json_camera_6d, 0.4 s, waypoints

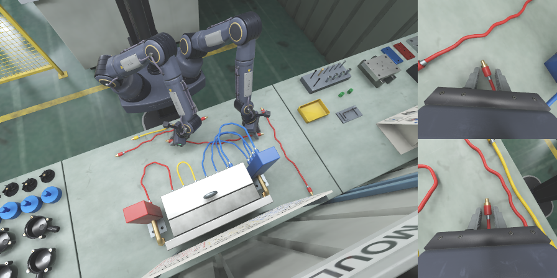R -188 9 1082, -51 33 79, -1 -92 38, 26. L 252 -27 1099, 44 55 71, -29 84 -46, 36. Base. Camera 1019, 1 -38 -92
{"right": {"position": [-0.188, 0.009, 1.082], "rotation": [-0.859, -0.190, -0.476, -0.009, -0.923, 0.385], "gripper": 0.026}, "left": {"position": [0.252, -0.027, 1.099], "rotation": [0.848, 0.004, -0.530, -0.294, 0.836, -0.464], "gripper": 0.036}, "base": [0.000, 0.000, 0.000]}

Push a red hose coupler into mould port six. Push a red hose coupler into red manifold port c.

{"right": {"position": [-0.188, 0.009, 1.083], "rotation": [-0.859, -0.190, -0.475, -0.009, -0.923, 0.385], "gripper": 0.000}, "left": {"position": [0.252, -0.027, 1.101], "rotation": [0.848, 0.005, -0.530, -0.294, 0.836, -0.464], "gripper": 0.000}, "base": [0.000, 0.000, 0.000]}
